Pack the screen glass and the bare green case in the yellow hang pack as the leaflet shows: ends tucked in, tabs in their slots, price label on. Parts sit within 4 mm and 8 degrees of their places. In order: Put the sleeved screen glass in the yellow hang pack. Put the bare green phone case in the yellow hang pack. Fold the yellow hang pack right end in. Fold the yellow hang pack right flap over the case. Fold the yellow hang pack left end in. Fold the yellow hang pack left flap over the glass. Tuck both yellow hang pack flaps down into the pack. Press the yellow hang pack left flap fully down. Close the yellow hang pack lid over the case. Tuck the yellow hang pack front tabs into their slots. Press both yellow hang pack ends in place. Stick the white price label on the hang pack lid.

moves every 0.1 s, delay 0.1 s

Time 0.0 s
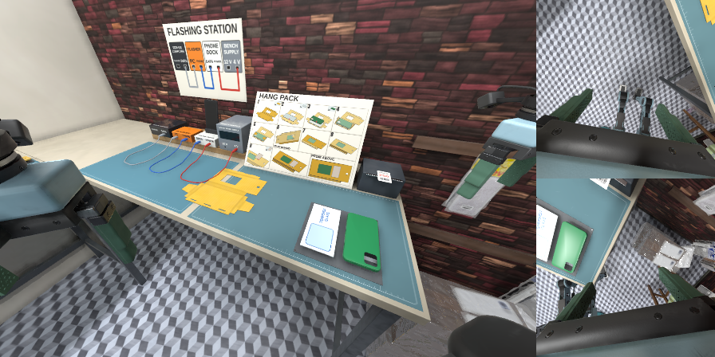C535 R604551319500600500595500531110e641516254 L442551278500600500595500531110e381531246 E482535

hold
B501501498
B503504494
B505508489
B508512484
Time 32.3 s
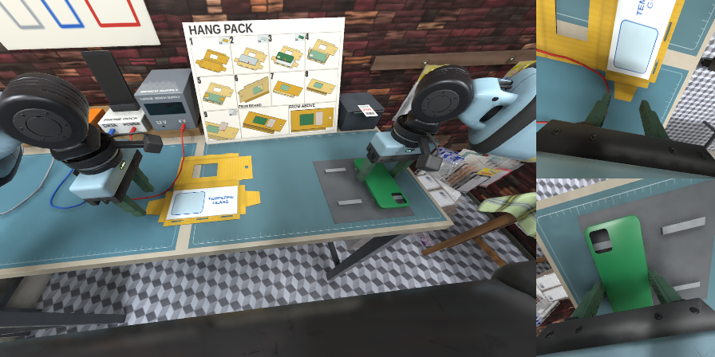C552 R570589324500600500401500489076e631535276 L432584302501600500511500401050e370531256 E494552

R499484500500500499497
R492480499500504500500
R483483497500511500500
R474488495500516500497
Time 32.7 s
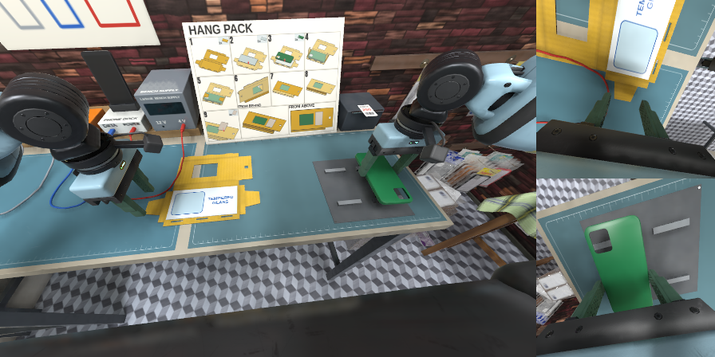C552 R568583323500600500400500494076e630533276 L432584302501600500511500401050e370531256 E494552

R466490493500518500497
R459492492500518500497e477490522
R455494492499518500500 Le501500501
R455497492500518500497e471492524
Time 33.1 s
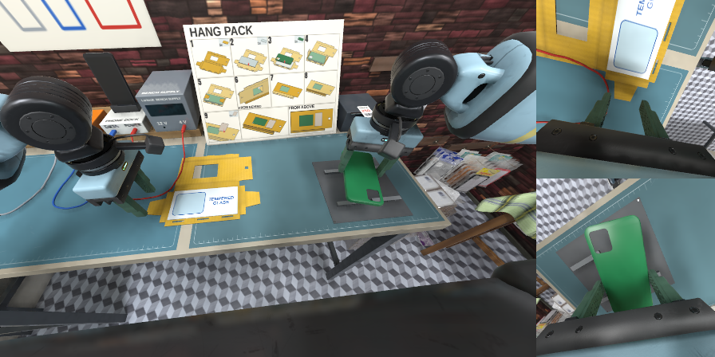C552 R552581321500600500402500520076e622532285 L432586302501600501511501401050e370532256 E494552

R459501493500518500500 Le500504501
R462498495500517501500e472492519
R465501494499518500500
R465498496501518500500
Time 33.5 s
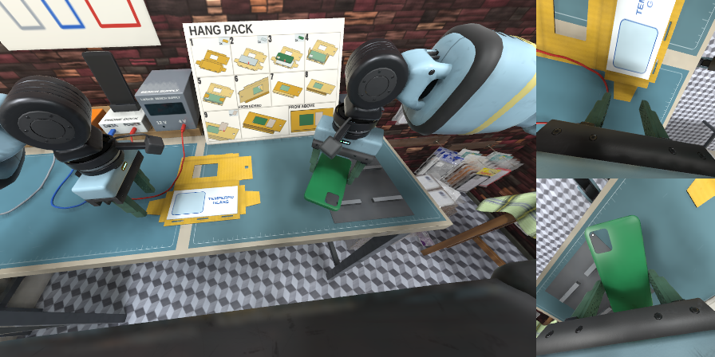C552 R534579318500600500411500545076e609529294 L432585302501600500511500401050e370532256 E494552

R466502495500518500500
R466501494500518501500
R467501493500518501500e472495511
R467501494500517500500 Le500502501
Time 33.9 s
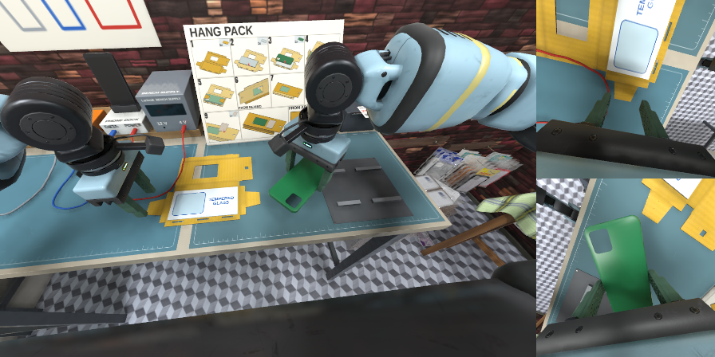C552 R519580315500600500427500568076e597528301 L432585302501600500511500401050e370531256 E494552

R466501495500517500500e468496510
R466501494500518500500 Le500502501
R466499495501518501500e468494506
R466503494500518500500
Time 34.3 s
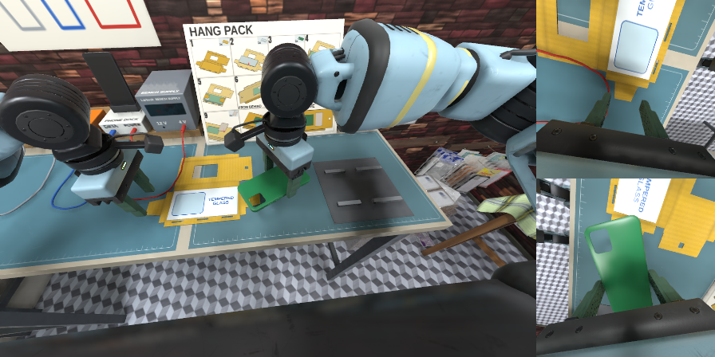C552 R505579312500600500448500585076e583524305 L432584302501600500511500401050e370530256 E494552

R464500495500518500500
R461501494500517500500
R460502494500515501500
R457504494500513501500e459498499
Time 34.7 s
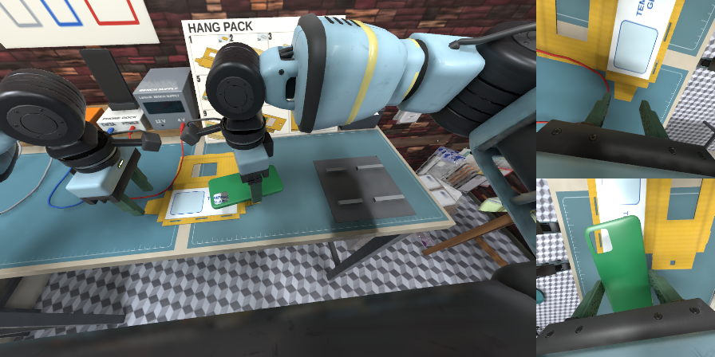C552 R488579309500600500472500596076e567523306 L432583301501600500511500401050e370530256 E494552

R453507494500510500500
R456510494500507500500
R466514495500506500500
R478512498501505501500
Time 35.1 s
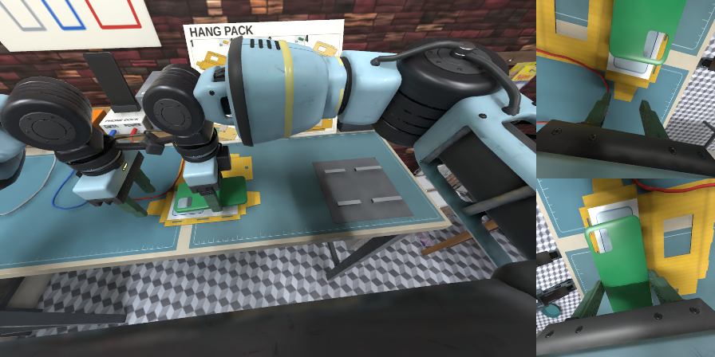C552 R470584307501600499486501599076e548526305 L432585302501600500511500401050e370531256 E494552

R488512499
R495509499
R499504500
R500501500
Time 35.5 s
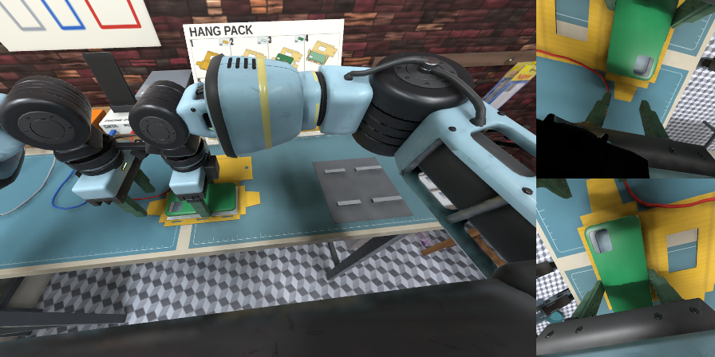C552 R465589307500600500489500599076e542529304 L432585302501600500511500401050e370531256 E494552

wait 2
R501501500500501500500
R501502500
R500504500
R500504500
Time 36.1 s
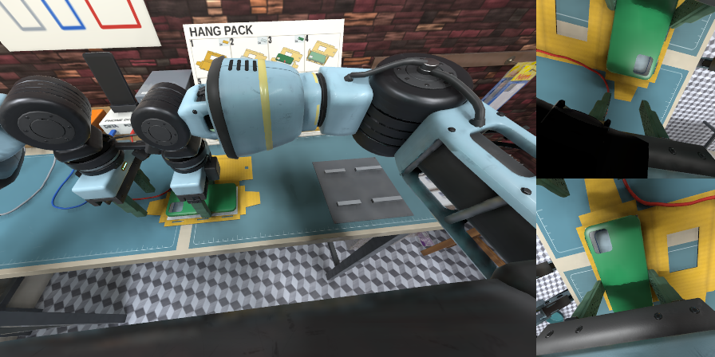C552 R465589307500600500490500599076e542529304 L432585302501600500511500401050e370531256 E494552

R500505500
R500505500
R500504500
R500503500
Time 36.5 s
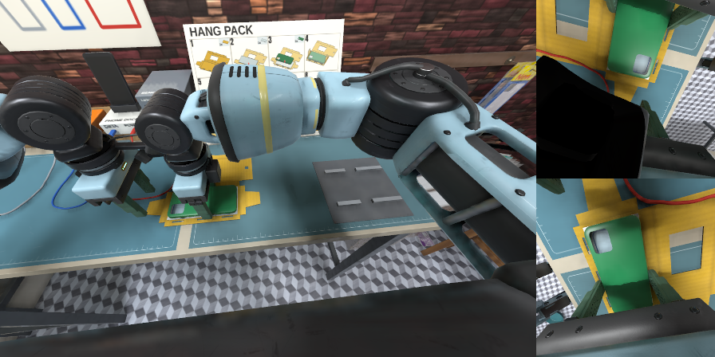C552 R465591307500600500490500599076e542530304 L432585302501600500511500401050e370531256 E494552

hold
hold
R500502500500500500514
R500502500500500500512
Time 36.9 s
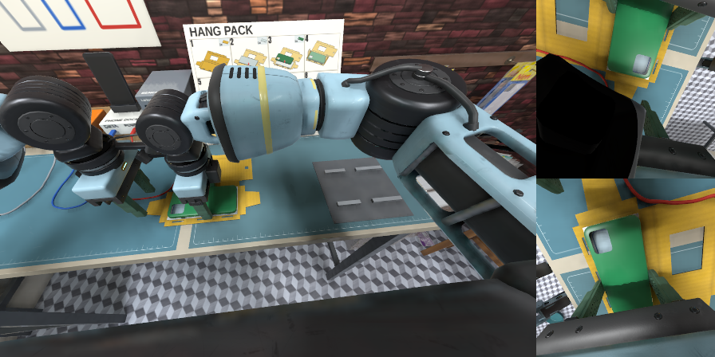C552 R465591307500600500490500599076e542531305 L432585302501600500511500401050e370531256 E494552

hold
hold
hold
hold
R501495500e501493500
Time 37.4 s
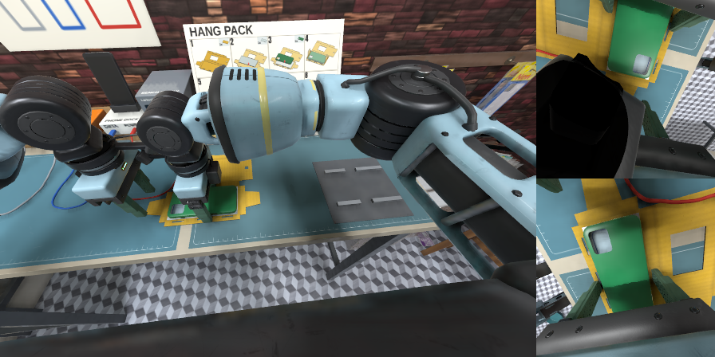C552 R465592307500600500490500599088e542531305 L432585302501600500511500401050e370531256 E494552

R502490501
R507488501
R510487501
R510494500
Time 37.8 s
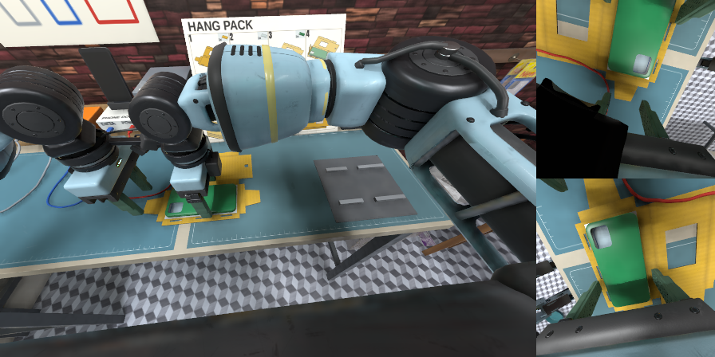C552 R467585306500600500490500599088e543525304 L432582301501600501511501401050e370530256 E494552

R508497501
R505499500
R502500500
hold
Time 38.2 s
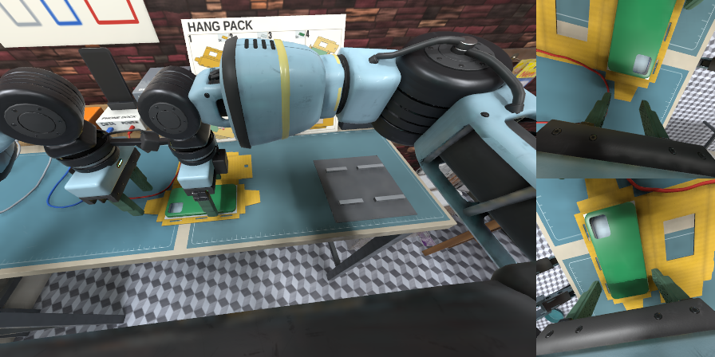C552 R470584306500600500490500599088e547525305 L432582301501600500511500401050e370530256 E494552

hold
R505500500500499500497
R511500501
R516500501500500500497
R519501501
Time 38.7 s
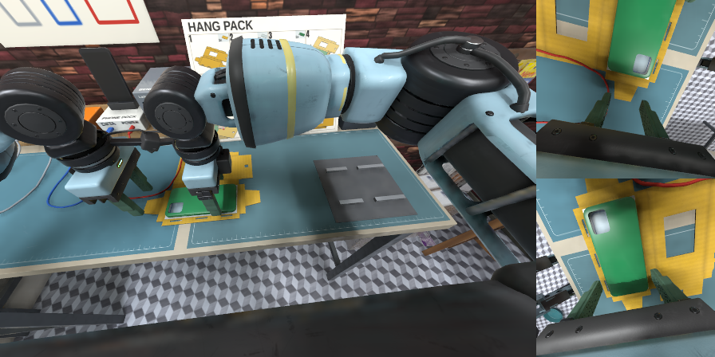C552 R472584307500600500489500599085e549525305 L432582301501600500511500401050e370530256 E494552

R521501502500500500497
R521501502
R522502502500500500497
R522504502e521498501
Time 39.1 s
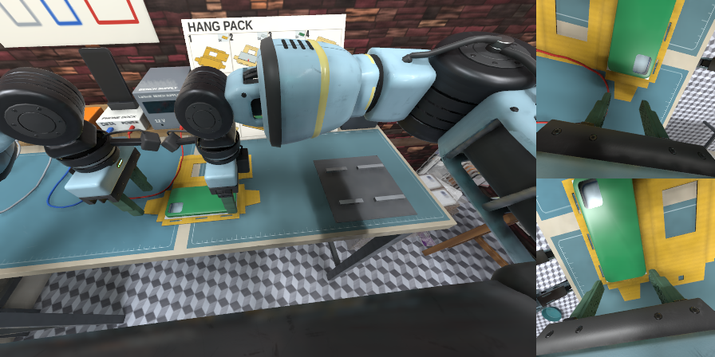C552 R480584307499600500489500599079e558525306 L432582301501600500511500401050e370530256 E494552

R518506502500500499497
R512507502
R507509501500500500497
R503507501
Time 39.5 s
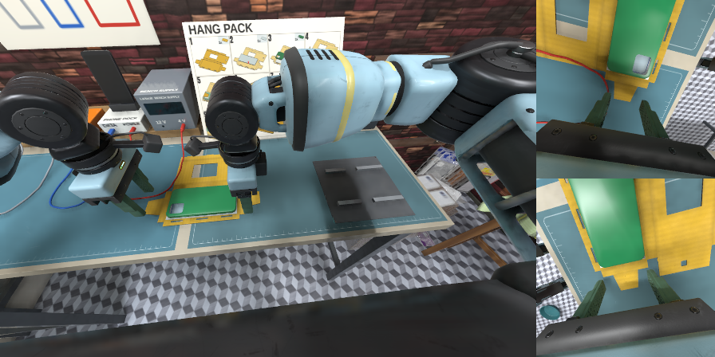C552 R488588309500600500489500599073e565526307 L432584302501600500511500401050e370530256 E494552

R501504500500500500497
hold
R499500500500500500497
hold
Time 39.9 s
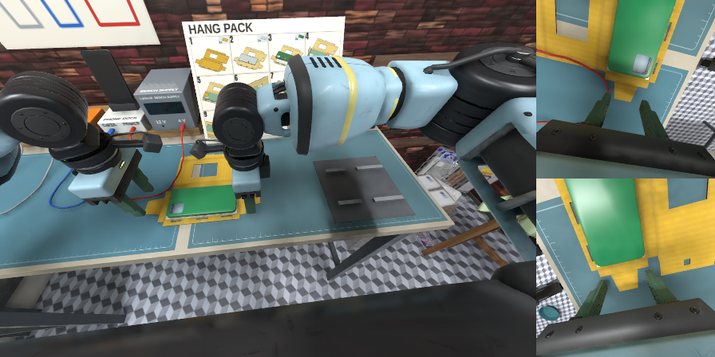C552 R489590309500600500489500599067e566527307 L432584302501600500511500401050e370530256 E494552

R500500500499500500497
hold
R500500500500500500497
hold
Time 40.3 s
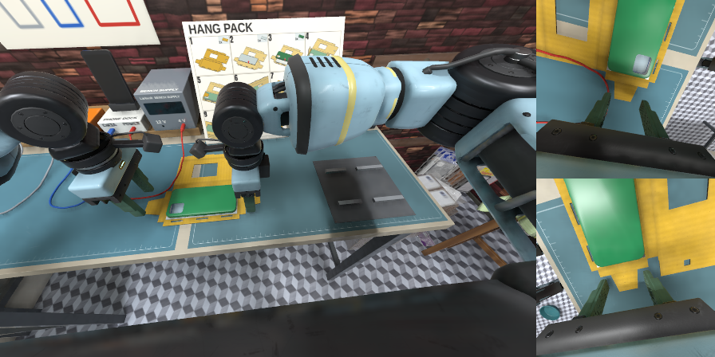C552 R489590309500600500489500599061e566528307 L432584302501600500511500401050e370530256 E494552

R500500500500500500497
R500501500
R500502500500500500497
R500503500
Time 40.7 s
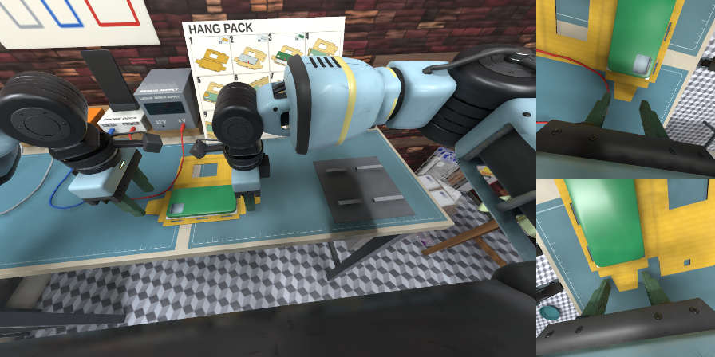C552 R489590309500600500489500599055e566528307 L432584302501600500511500401050e370530256 E494552

R499503500
R499503500
hold
R500502501
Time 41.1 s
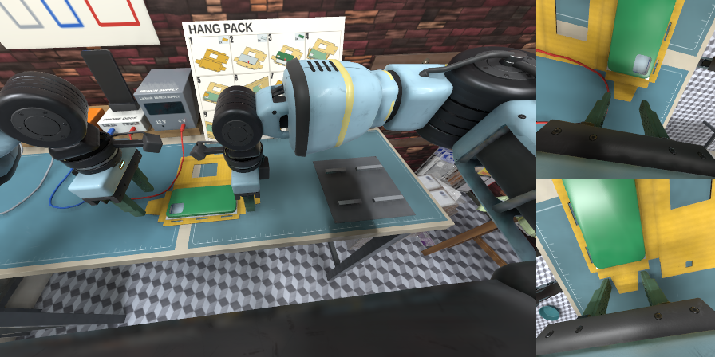C552 R489591309500600500489500599052e566528307 L432584302501600500511500401050e370530256 E494552

R500502501500500500503
R500502500500500500503
R500502500500500500497
hold
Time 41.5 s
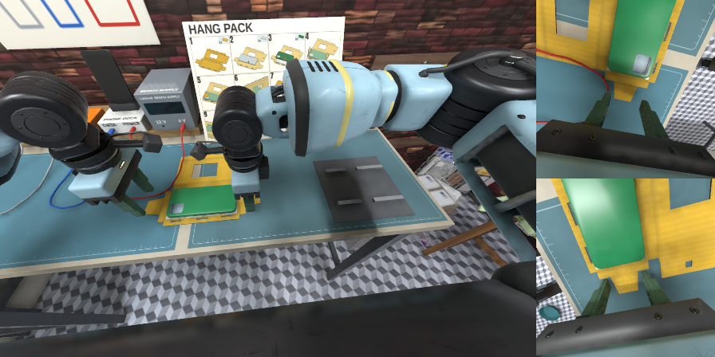C552 R489591309500600500489500599050e566528307 L432584302501600500511500401050e370530256 E494552

hold
R500502500500500500497
hold
R500502500500500500497
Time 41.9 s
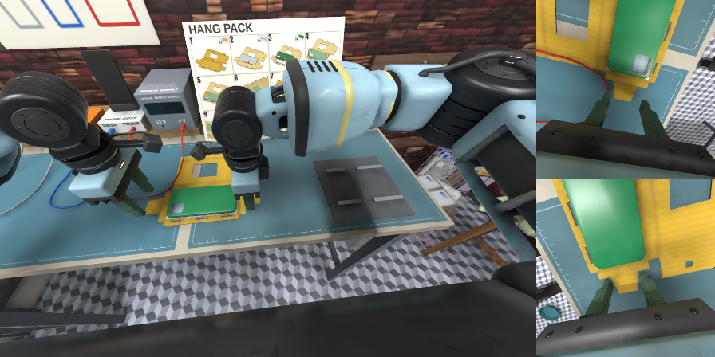C552 R489591309500600500489500599047e566528307 L432584302501600500511500401050e370530256 E494552

hold
R500502501500500500497
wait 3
R501501500 L506500501500500499500
R501500500 L513499502500500496500
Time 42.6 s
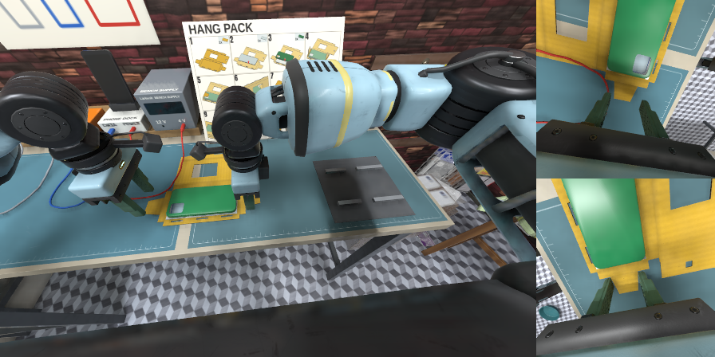C552 R489591309500600500489500599044e566528307 L432584302501600500511500401050e370530256 E494552

R503499500 L521499503500500494500
R505499500 L526500504501500493500
R506499501 L528500504501500492500
R507500501500500500497 L527499504501500492500
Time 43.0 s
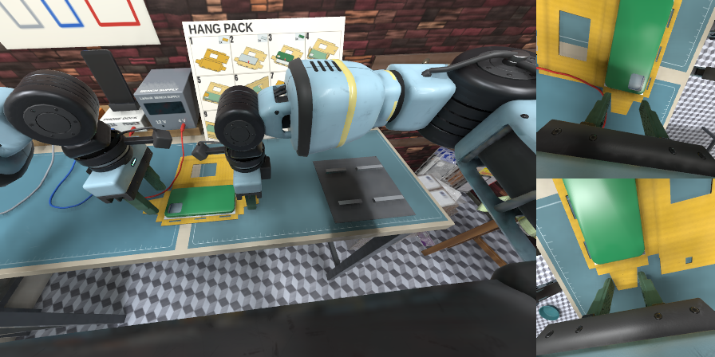C552 R490591309500600500489500599042e567528307 L441583303508600501511500401050e372531259 E494552

R508500501 L527499504501500492500
R509500501500500500497 L527500504501500492500e507501509
R510500501 L527501503501500492500
R511500501500500500497 L527501502501500493500
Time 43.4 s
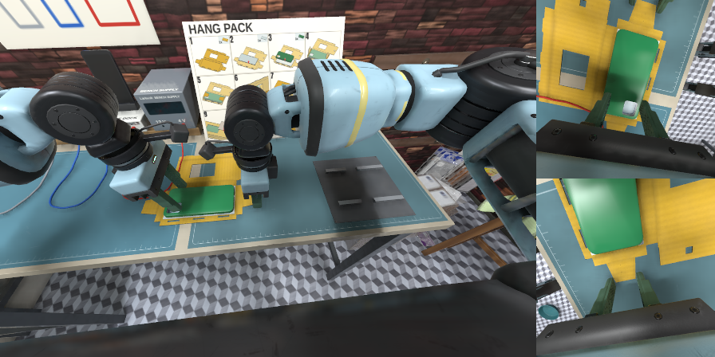C552 R494591309500600500489500599037e570528307 L452583305520598502511500401050e375532264 E494552

R511500501 L527502503500500494500
R510500501500500500497 L526503504500500495500
R509500502 L523504504501500495500
R508500501500500500497 L520504503501500495500
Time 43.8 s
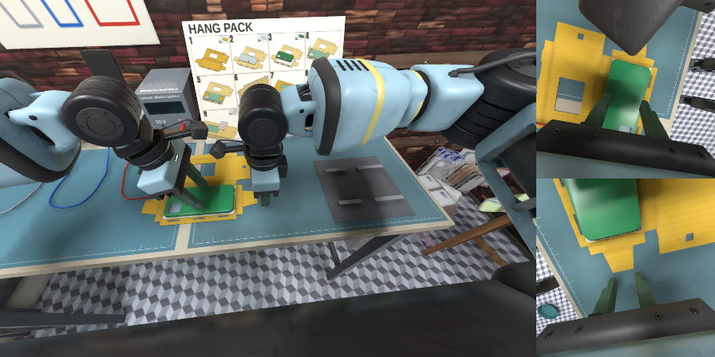C552 R498591310500600500489500599031e575528307 L464584306529596503511500401050e380534269 E494552

R507500500 L515503502e506501506
R505501500500500500497 L510502501500500498500
L505500501
R501500500500500500497 L501500500500500499500
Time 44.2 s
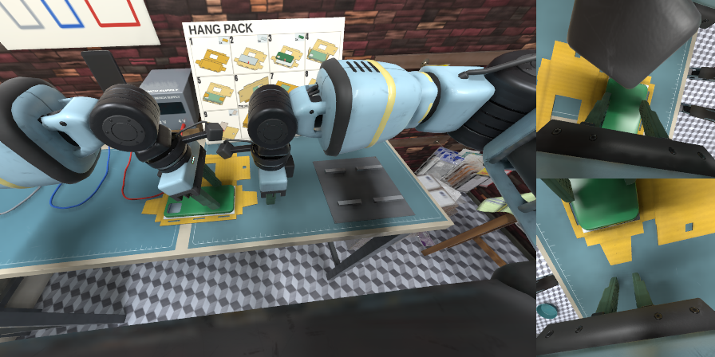C552 R501591310499600500489500599025e578529306 L471586307533594504511500401050e383536272 E494552

hold
R500500500500500500497
hold
R500500500500500500497
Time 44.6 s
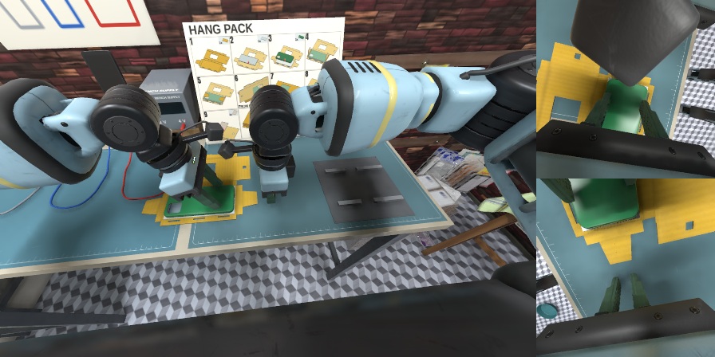C552 R501591310499600500489500599019e578529306 L471586307534594504511500401050e383536272 E494552

hold
R500500500500500500497
hold
R500500500500500500497
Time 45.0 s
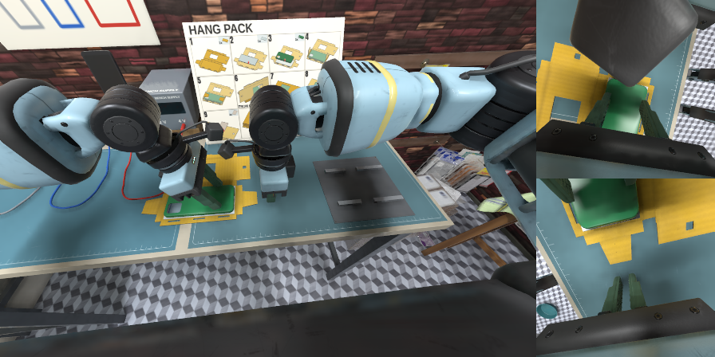C552 R501591310499600500489500599013e578529306 L471586307534594504511500401050e383536272 E494552

hold
R500500500500500500497
hold
R499500500500500500540
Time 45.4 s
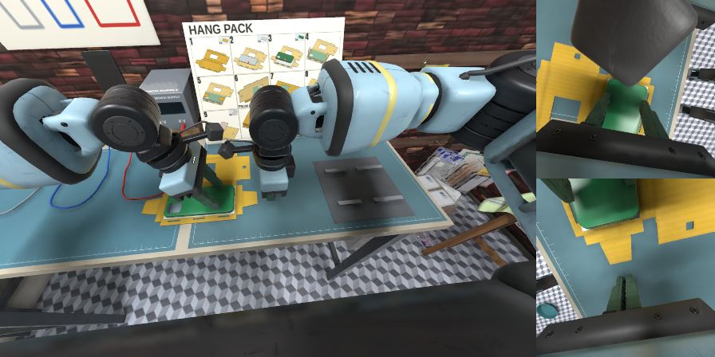C552 R501591310499600500489500599003e578529306 L471586307534594504511500401050e383536272 E494552

R497497500500500500540 L497500500
R495495500500500500540 L492500499
R491495499500500500540 L487500498
R488496498500500500540 L484500498
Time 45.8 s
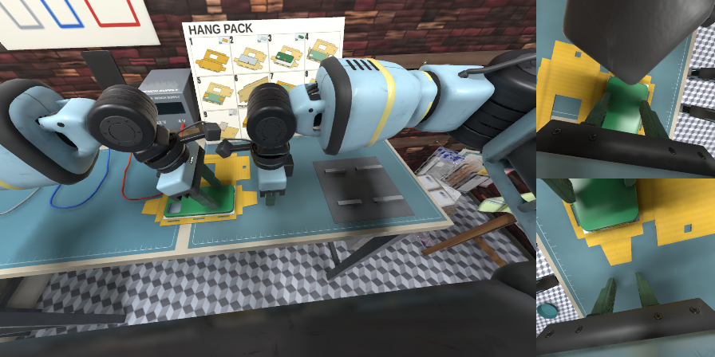C552 R500590310499600500489500599042e577528306 L470586307534594504511500401050e382536271 E494552

R486497499500500499533e485495501 L484500498
R485499499 L485500497
R484500498 L488501498
R485500498 L492502498
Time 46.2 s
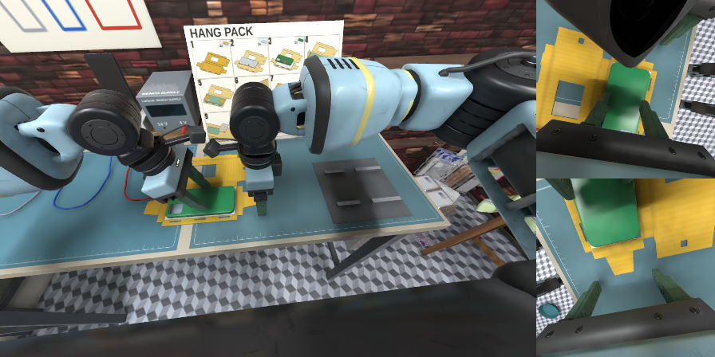C552 R495590310500600500489500599089e571529307 L464587307534594504511500401050e377537266 E494552

R485498499
R485500499
R486502498
R489503499500501501500
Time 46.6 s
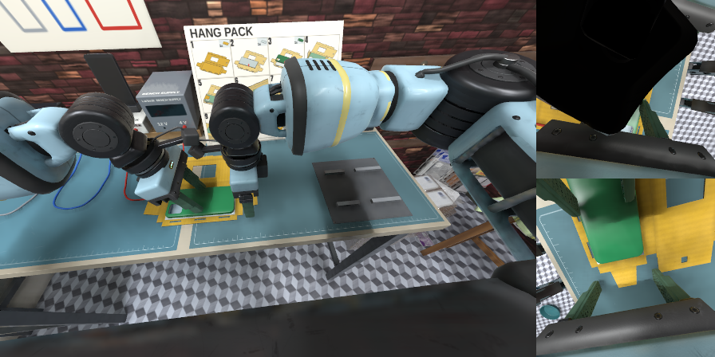C552 R488591309500600500489500599089e564529308 L461587306534594504511500401050e376538265 E494552

R492503499
R495503500500500500500
hold
hold
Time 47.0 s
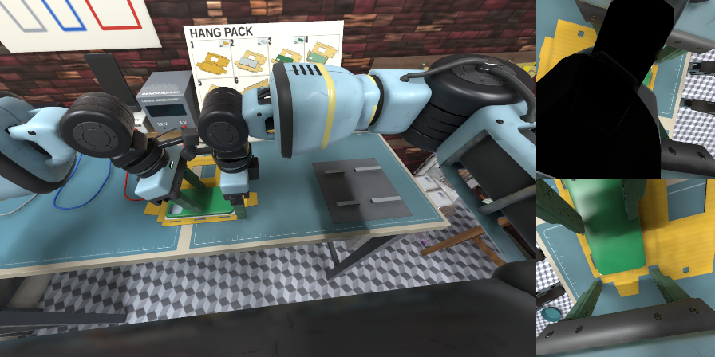C552 R484592309500600500490500599089e561530308 L461587306534594504511500401050e376538265 E494552

hold
R500501500
R500502500
R500503500
R501504500
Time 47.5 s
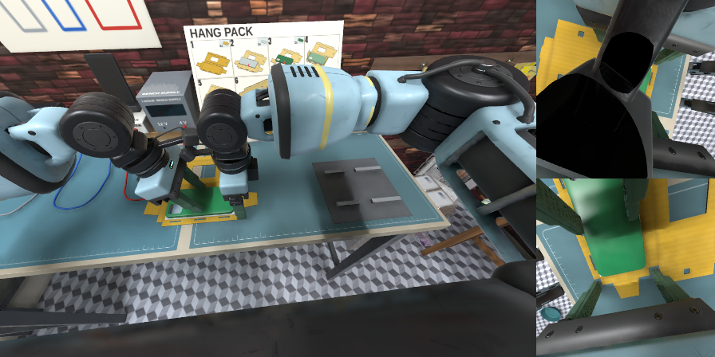C552 R484592309500600500490500599089e560531308 L461587306534594504511500401050e376538265 E494552

hold
R501501500
hold
hold
R500501500500500500497
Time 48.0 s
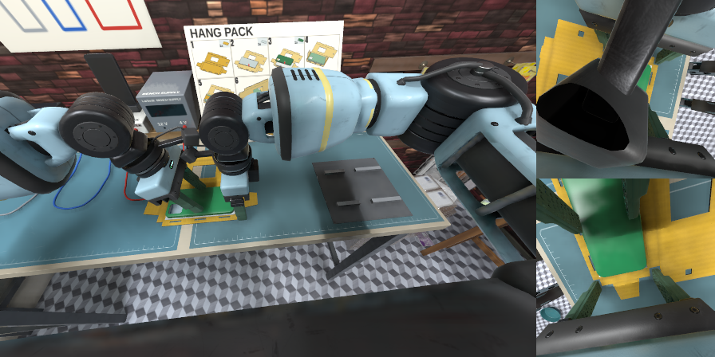C552 R484593309500600500490500599089e561531308 L461587306534594504511500401050e376538265 E494552

hold
R500501500500499500497
hold
R500501500500500500497
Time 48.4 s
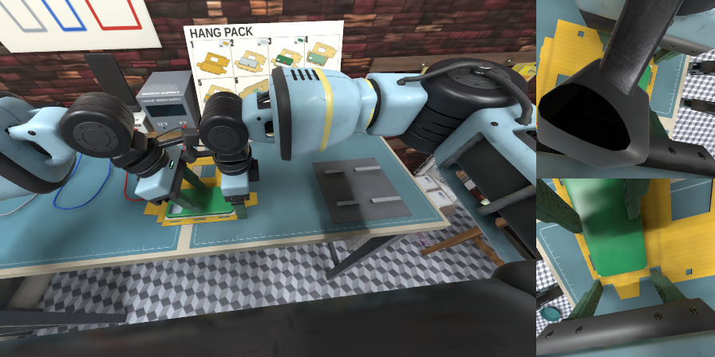C552 R484593309500600500489500599083e561531308 L461587306534594504511500401050e376538265 E494552

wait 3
R501501500
R502501500
R504501500
R505501500
R505501500
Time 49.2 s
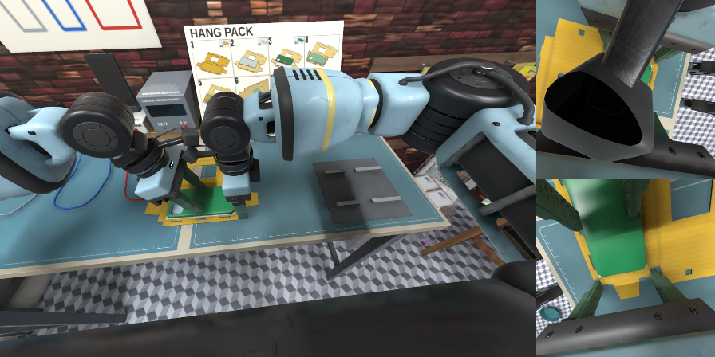C552 R485593309500600500489500599082e562531308 L461587306534594504511500401050e376538265 E494552

R506501500
R506501500
R505502501
R503502501
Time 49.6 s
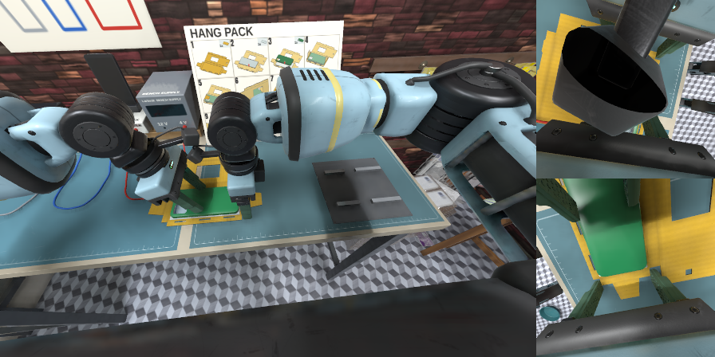C552 R487593309500600500489500599082e564531308 L461587306534594504511500401050e376538265 E494552

hold
hold
R502502500 L502500501
R505502501 L504501501
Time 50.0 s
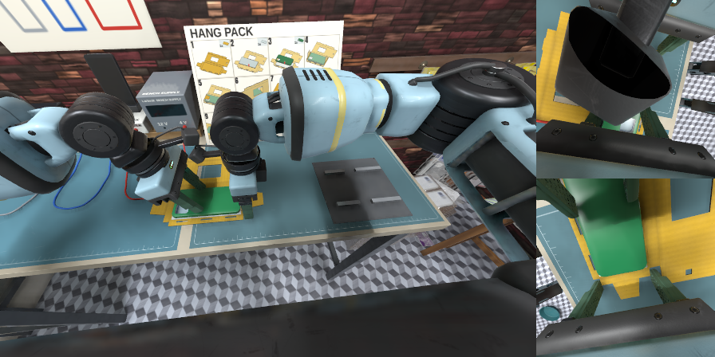C552 R488593309500600500489500599082e565531308 L461587306534594504511500401050e376538265 E494552

R509502502 L507501501
R511502502 L509501501
R512502501 L510501501
R513502501 L509501501
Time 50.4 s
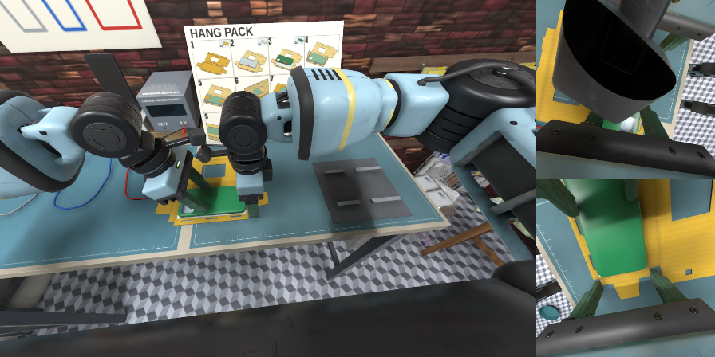C552 R491593309500600500489500599082e568532308 L464588307534594504511500401050e378538267 E494552

R512502502 L509501501
R512501502 L509501501
R510501502 L508501501
R508501501 L507501501
